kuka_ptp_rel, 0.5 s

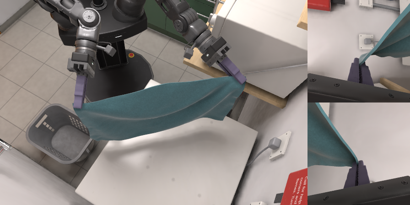R joints -5 24 28 103 72 -63 8, 683 -127 1188, 88 -34 -33, 34 -3 94, 3. L joints -55 43 -79 98 34 -8 72, 729 382 1186, 85 46 -26, -31 3 -95, 3. Torso joints 549. Camera 1028 4 1810, -42 13 -90, 27 96 1

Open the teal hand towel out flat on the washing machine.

R: PTP_REL {A1 0.55, A2 0.36, A3 -0.29, A4 0.81, A5 -0.14, A6 0.99, A7 0.54}
R: GRIP(1.4)
L: PTP_REL {A1 1.30, A2 -0.13, A3 1.90, A4 0.81, A5 -0.41, A6 -1.76, A7 0.06}
L: GRIP(0.0)
